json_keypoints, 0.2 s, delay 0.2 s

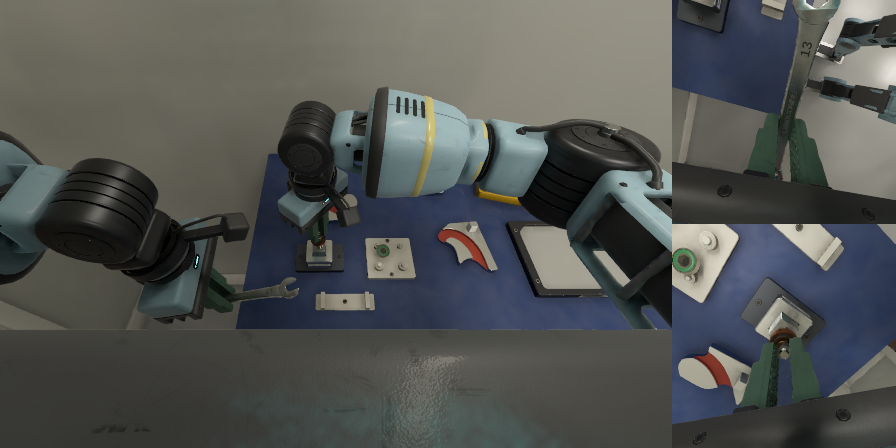R 423 34 100, 0 0 -100, -77 64 0, 13. L 278 160 143, 1 -21 -98, -100 -7 0, 12. Base. Head 0 54. Camera 114 0 552, 59 0 -81, 0 -100 0
{"right": {"points": [422.7, 33.4, 220.4, 435.6, 23.6, 100.4, 410.6, 44.3, 100.4]}, "left": {"points": [276.3, 184.8, 260.5, 261.9, 159.1, 143.1, 294.1, 161.3, 143.1]}, "base": [0.0, 0.0, 0.000], "head": [0.000, 0.944]}

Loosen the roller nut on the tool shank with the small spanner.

{"right": {"points": [422.9, 32.7, 223.0, 434.1, 24.2, 103.0, 412.3, 42.2, 103.0]}, "left": {"points": [276.3, 184.9, 260.8, 268.1, 159.5, 143.3, 288.0, 160.8, 143.4]}, "head": [0.000, 0.943]}
